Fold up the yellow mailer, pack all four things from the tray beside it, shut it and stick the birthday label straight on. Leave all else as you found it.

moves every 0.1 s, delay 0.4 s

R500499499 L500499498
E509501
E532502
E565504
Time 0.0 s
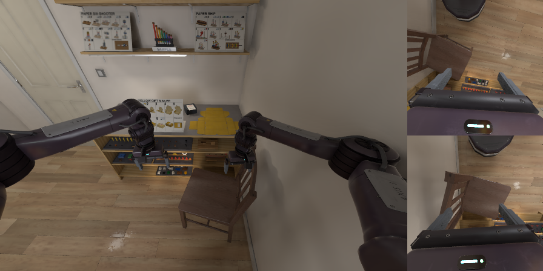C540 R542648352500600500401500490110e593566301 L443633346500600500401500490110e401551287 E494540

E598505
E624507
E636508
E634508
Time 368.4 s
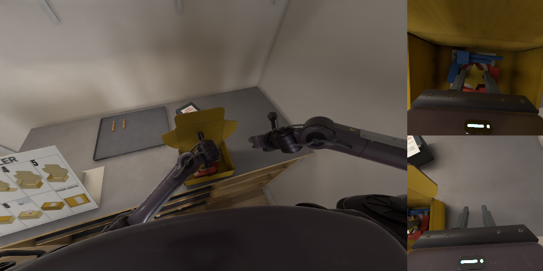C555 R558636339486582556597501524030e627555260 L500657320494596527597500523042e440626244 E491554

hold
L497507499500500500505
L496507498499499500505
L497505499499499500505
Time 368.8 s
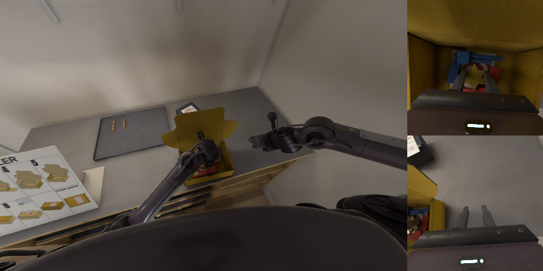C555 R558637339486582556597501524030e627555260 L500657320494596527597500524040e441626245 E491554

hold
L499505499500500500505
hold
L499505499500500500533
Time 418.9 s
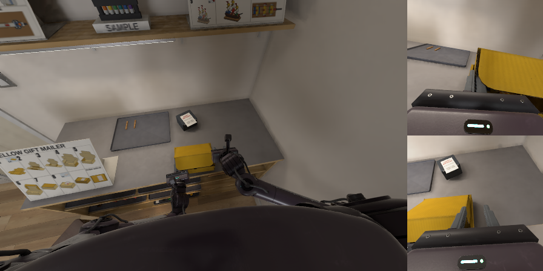C555 R516655338490573567599500515040e593616256 L461678331480511597597492521002e424624244 E491554

R467515504490500499500
R467519503491499499500
R469518502492499499500
R481516496495500500500
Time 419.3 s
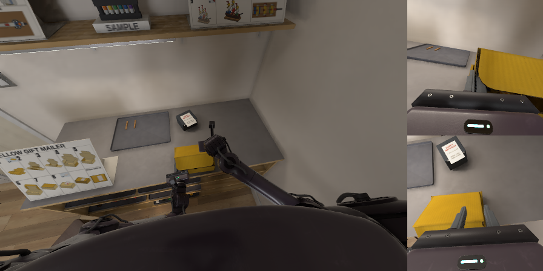C555 R502654343493587550599499514040e571624260 L461678331480511597597492521002e425624244 E491554

R495513491
R502508492500500500500
hold
hold
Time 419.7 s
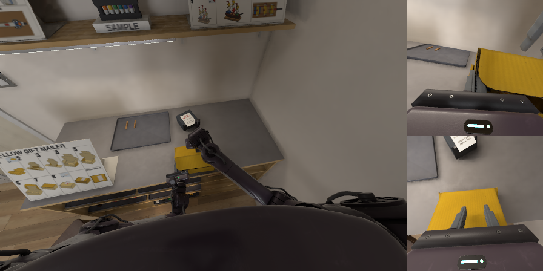C555 R488663344495593537599500515040e558625264 L462678331480511597597492521002e425624243 E491554

hold
R500501498
R500502497 L500500499500500500519
hold
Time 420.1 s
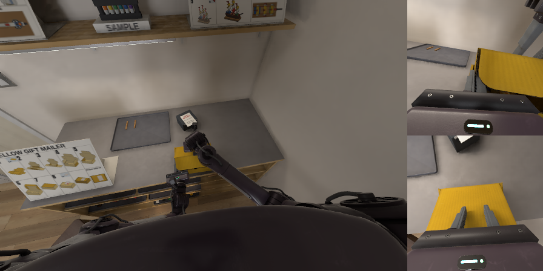C555 R488666342495593537599500515040e559625263 L461679331480511597597492521002e425624244 E491554

hold
hold
hold
hold
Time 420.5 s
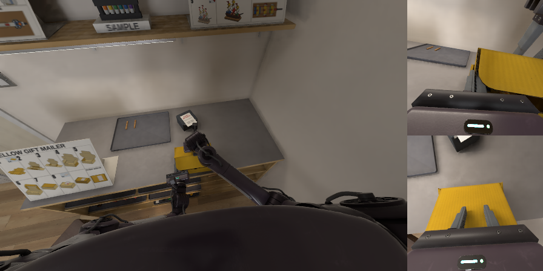C555 R488666341495593537599500515040e559626263 L462679331480510597597492521002e425624243 E491554

hold
hold
hold
hold
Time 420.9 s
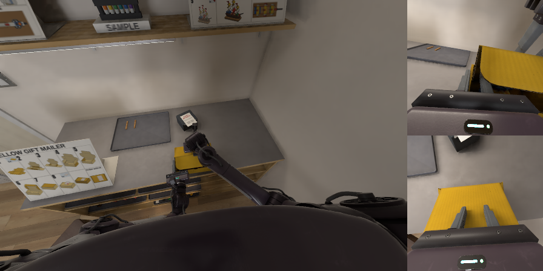C555 R488666341495593537599500515040e559626262 L461679331480511597597492521021e425624243 E491554

hold
hold
R501500498 L500499501
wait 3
L503497486e498502489
L505496473e497504477
L506495467e498504471
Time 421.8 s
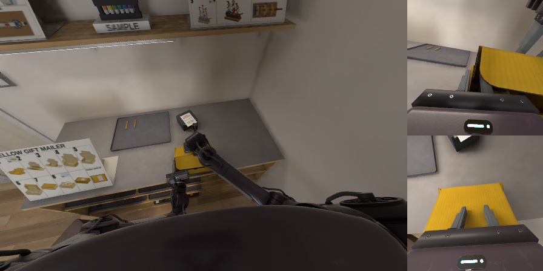C555 R488666341495593537599500515040e560626262 L461679331480511597597492521021e425624244 E491554

L506495467500500500509e499503469
L506496470499502502500e496501473
L506496473498504504500e493499479
L506496473498504505500e491498481
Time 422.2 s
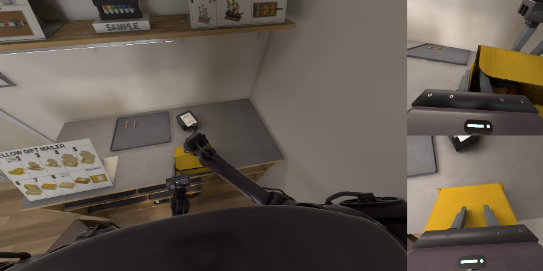C555 R488666341495593537599500515040e560625262 L463678324480511597597492521021e424624238 E491554

L507494474498504505529e492497481
L513487483498502503500e497498482
L519480493498501500500e503499483
L522476498498500499500e508500482
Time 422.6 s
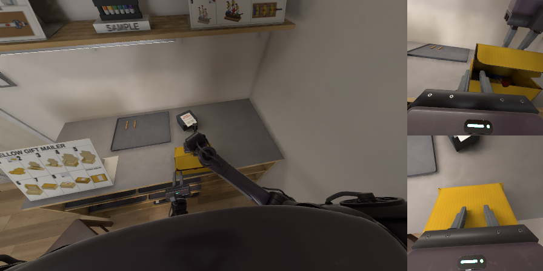C555 R488667341495593537599500515040e559626263 L465676311483513598598496518027e422625227 E491554

L522477500498500500500e512501482
L522482505e516503487
L521487509e520504494
L521490512e520504501
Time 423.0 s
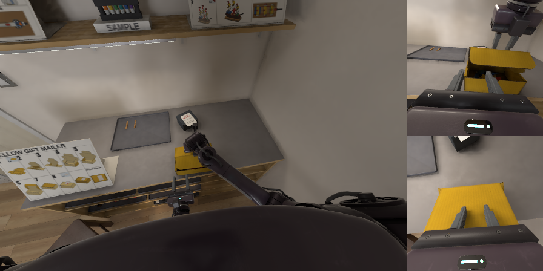C555 R488667341495593537599500515040e559626263 L473668306485516598599500515050e422624216 E491554

L520492513
L513499518
L505506521
L500506514
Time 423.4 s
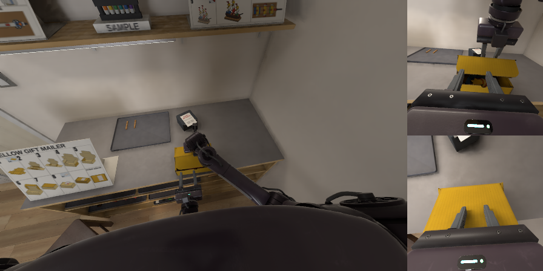C555 R488667341495593537599500515040e559626263 L482662309485517597599500515050e430626213 E491554

hold
hold
hold
hold
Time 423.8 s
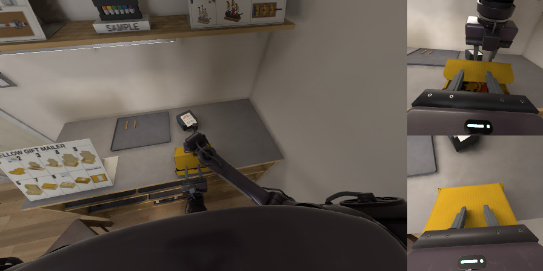C555 R488667341495593537599500515040e559626262 L485663317485517597599500515050e434627217 E491554

hold
L500504502
L499509504
R500500498 L499511504
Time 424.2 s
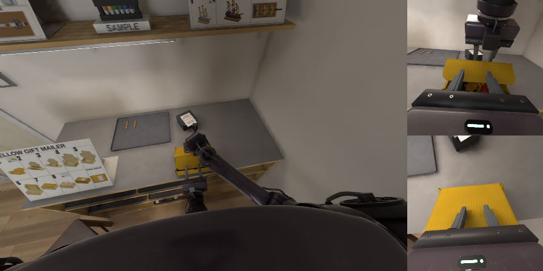C555 R488667341495593537599500515040e559626263 L485663317485517597599500515050e434627218 E491554

R500501498 L499510504
R500502497 L499510504
R501502497 L499510503
R501502497 L500509504
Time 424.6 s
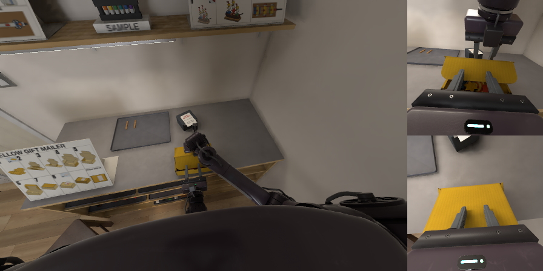C555 R488667341495593537599500515040e559626262 L485667319485517597599500515050e436627218 E491554

L500508505
R500501497 L500507505
R500501497 L499508506
R500501498 L499508509
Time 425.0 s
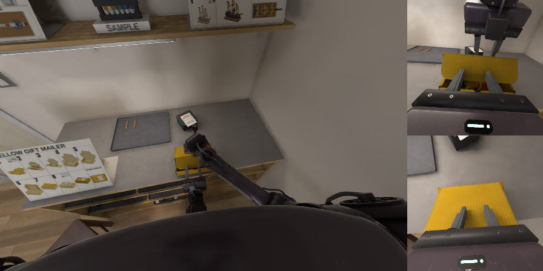C555 R489667341495593537599500515040e560626262 L485671321485517597599500515051e438628220 E491554

R500502498 L498508511
R500504497 L499509507
R500506495 L500510502
L501506499
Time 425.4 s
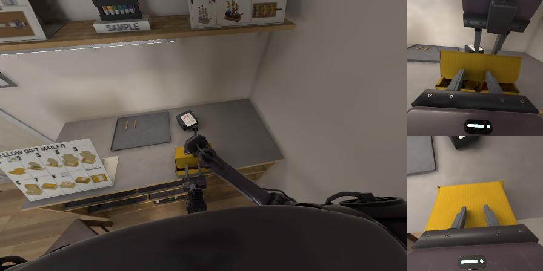C555 R488668340495593537599500515040e560626262 L484675324485517597599500515051e440628222 E491554

hold
hold
hold
R501504498 L500502500
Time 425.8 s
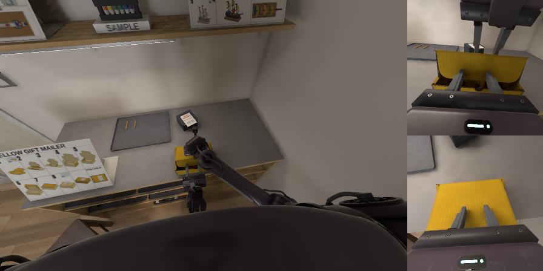C555 R488670339495593537599500515040e561626261 L484678326485517597599500515050e442628224 E491554

R501507496 L500505499
R501509494 L500503498
R502509494 L500500496
R502507495 L501498493
L501497490
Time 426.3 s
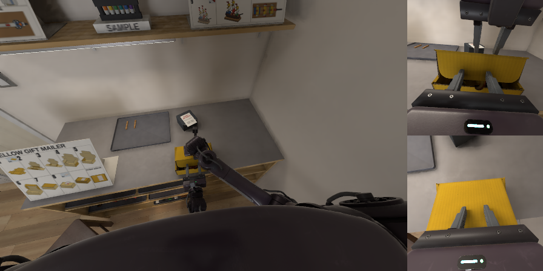C555 R489671339494593537599500515040e561626261 L484679325485517597599500515050e443628224 E491554

R500503497 L501498488
L501499487
R500503498 L501499487
R500502498 L502498487
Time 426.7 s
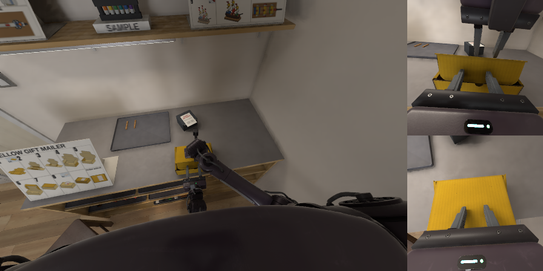C555 R489673337495593537599500515040e562626260 L485680323486517597599500515050e442628222 E491554

R500503497 L502496487
R500505497 L501495488
R500504497 L501494488
R500503498 L502494488
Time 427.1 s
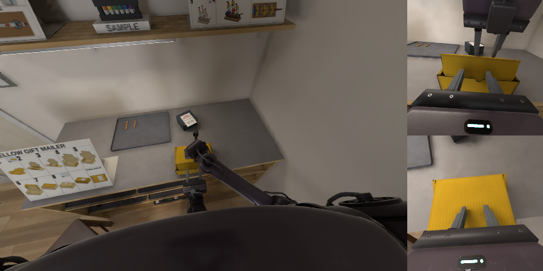C555 R489674337494593537599500515040e562626260 L485680318485517597599500515050e442628219 E491554

R500503498 L502494488
R500503498 L502494489
L501497493
hold
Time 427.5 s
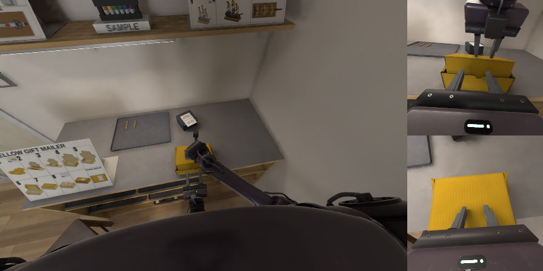C555 R489675337495593537599500515040e562626259 L486677313486517597599500515050e440627216 E491554

hold
hold
R500503498
R501505497
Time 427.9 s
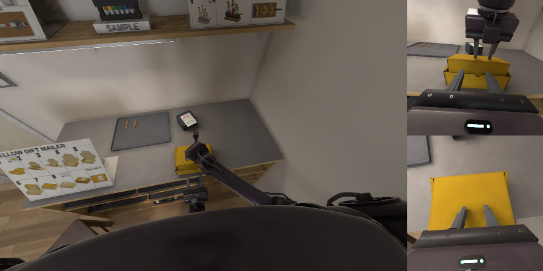C555 R489676336495593537599500515040e562626259 L487676309486517597599500515050e440627214 E491554

R500506497
R500507497 L500499499
R500506497
R500505497
R500505498
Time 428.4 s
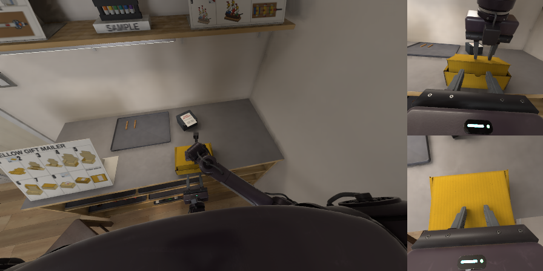C555 R489678336495593537599500515040e562626259 L487676309485517597599500515050e440627214 E491554

R500506498
R500507499
R499508499
R499505499
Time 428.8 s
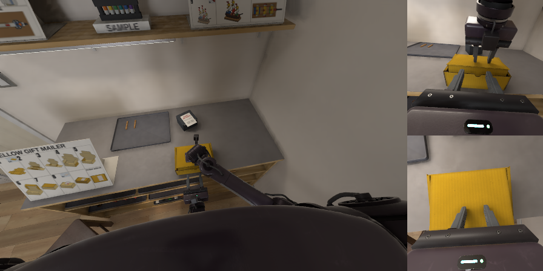C555 R489680335495593537599500515040e562626258 L487676309485517597599500515050e440627214 E491554

hold
hold
hold
hold
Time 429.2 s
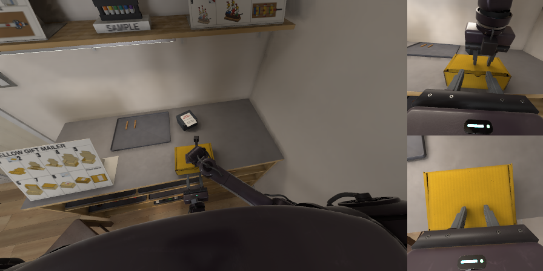C555 R489683335495593537599500515040e562626258 L487676309485517597599500515050e440627214 E491554

hold
R500501499
R500502499
R500503499
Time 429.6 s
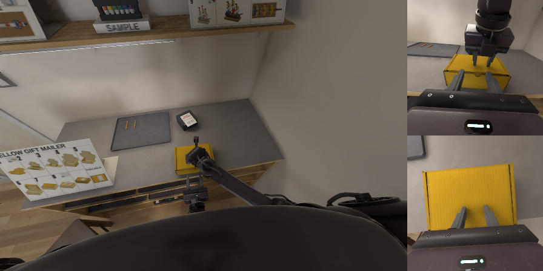C555 R489684335495593537599500515040e562626258 L487676309485517597599500515050e440627214 E491554

R501503499
hold
hold
hold
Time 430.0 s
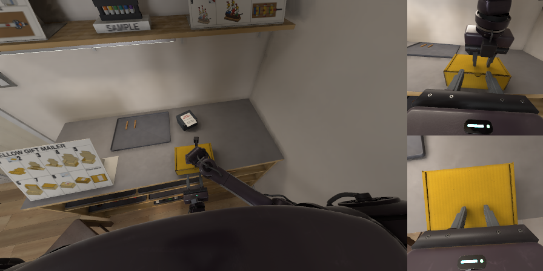C555 R489684335495593537599500515040e562626258 L487676309485517597599500515050e440627214 E491554

R500495499 L494499498499501500496
R500490500 L489498496
R499487500 L487498495499502500500
R500486499 L487498495498502500500
R500486499 L487498495498502500500
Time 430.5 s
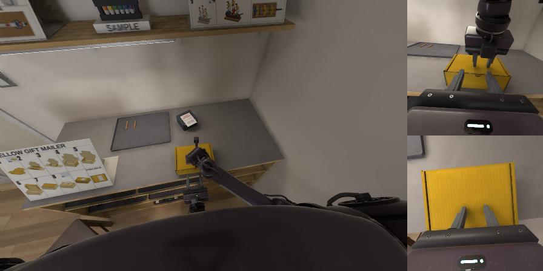C555 R489684335495593537599500515040e562626258 L486676309486517597599500515050e438627214 E491554

R500487500 L489498495499502500500
R500492500 L494499497
Re506498507
Re509497511 L500500499500500500503
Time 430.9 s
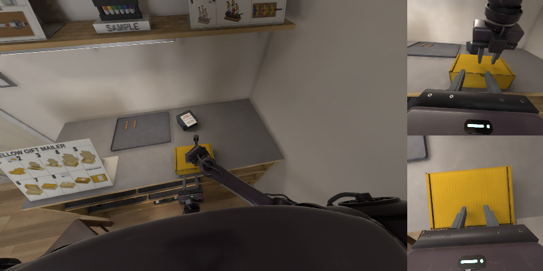C555 R489680335495593537599500515040e563626259 L481675308488520597599501512046e432626213 E491554

Re508496511
Re505496511
R500499499e504496512 L500499499
Re503496513 L500499499500500500503
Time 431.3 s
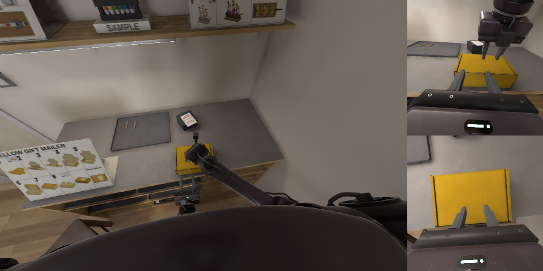C555 R489676335495593537599499515040e566625262 L478675307490521597599500510046e428625212 E491554

Re502495514 L500499499500500500496
Re501494515
Re501493517
Re501491519
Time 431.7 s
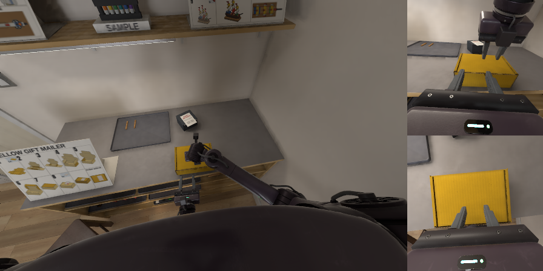C555 R489676335495593537599499515040e568623267 L478675307490521597599501510049e427625212 E491554

Re500490520
R500499499500500500540e500489521 L500500499500500500496
R495499499499505502540e495494514 L495500498499501500500
R489499499499513505540 L488499495499502500496
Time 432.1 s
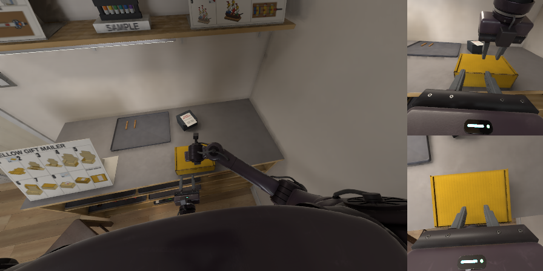C555 R489676335495593537599499515040e569621273 L478675307490521597599501510045e427625212 E491554

R484499499499517507540 L484498494499502500500
R483498500499517507540 L484497494498502500496
R484498500499517507539 L484497494498503500500
R485499499499517507500 L484498494498503500496
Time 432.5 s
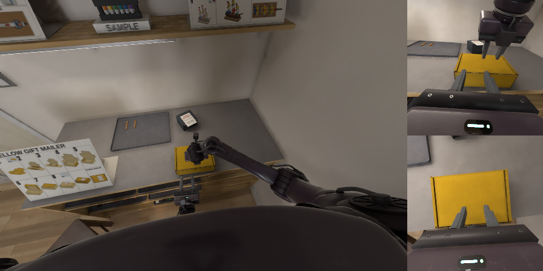C555 R488676335495593537599501512040e569617280 L477675306490522597600501510041e426625211 E491554

R485499499499517507500 L484497495498502500500
R485499499499517507500 L484497496498502500496e478490502
R484498500500517507500 L484497495498502500500
R484498500500517507500 L484497495498503500496
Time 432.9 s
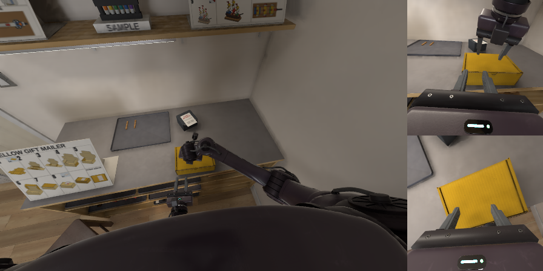C555 R481676335495593537598513483087e562619279 L470674304494525597600501506030e415620209 E491554

R484498500499517507500 L485498494
R485499500499517507500 L485499495499502500500
R485499500499517507500 L485498495498503500500
R485499500499517507500 L484497496498503500500
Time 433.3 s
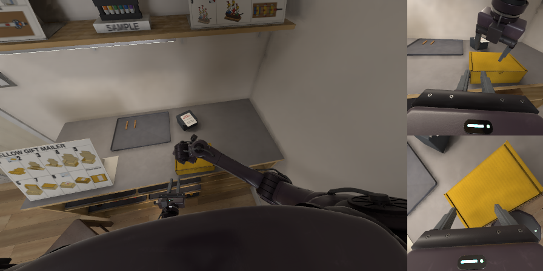C555 R474676335495593537588522458090e556620278 L462673302498528596600501502022e405615209 E491554

R484499500500517507500 L485498495498502500500
R484499500500517507500 L485498495498502500503
R485499499499517507500 L485497495498503500500
R485499500499517507500 L485497494498503500500
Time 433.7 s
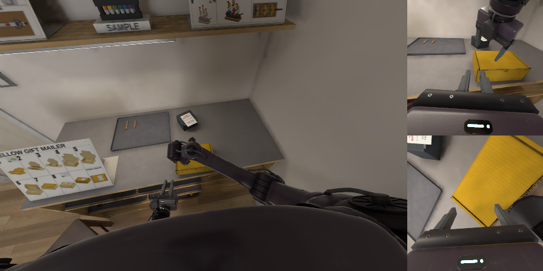C555 R467676336495593536573528438090e551620278 L456672300501530595600500498021e399611209 E491554

R485499500499516507500 L486497494498502500500
R485499500499517507500 L485497495498502500496
R485499500499517507500 L486497495498502500500
R485498499500516507500 L486498495499502500500
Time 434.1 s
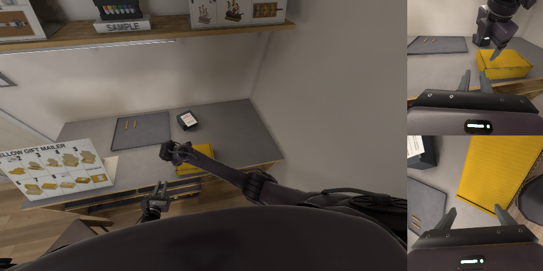C555 R460676336495593537551534421090e545619278 L449672298505534594600500495021e392604209 E491554

R490498499500512505500 L490498496499502501506
R497499499
L501499499500500500500
hold
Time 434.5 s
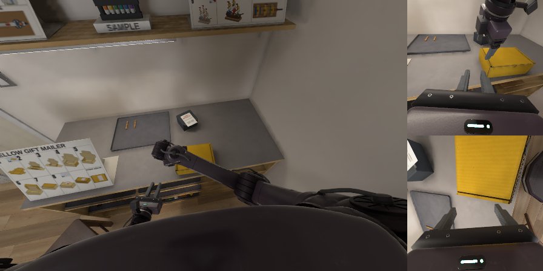C555 R453676336495593536525536410090e538618278 L442671296508537593600500491024e386597209 E491554

hold
hold
hold
hold
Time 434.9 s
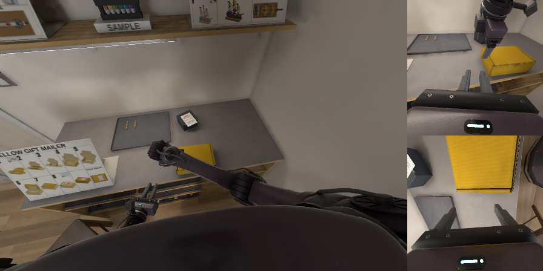C555 R450675336495593537514537408090e535617277 L440670295510538592599500490020e384594209 E491554

Re500497506
hold
R502506500
R502518499
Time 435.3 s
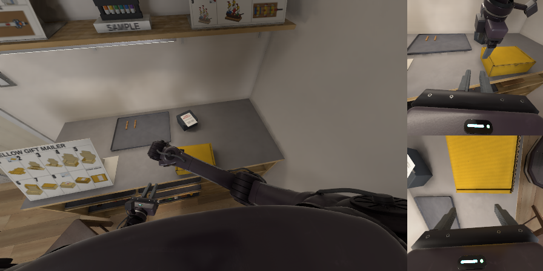C555 R450676336495593537514537408090e535617277 L440670295510537592599500490020e384594209 E491554

R503525499
R503526499e496496504
R503526500e494496504
R503527500e492496502
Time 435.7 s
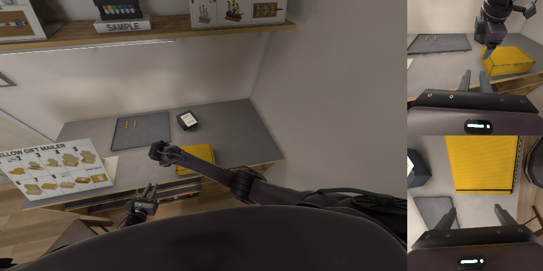C555 R450678336495593537514537408090e535616279 L440670295510538592599500490020e384594209 E491554

R507519500e498498502
R513507501
R518501502
R521500503
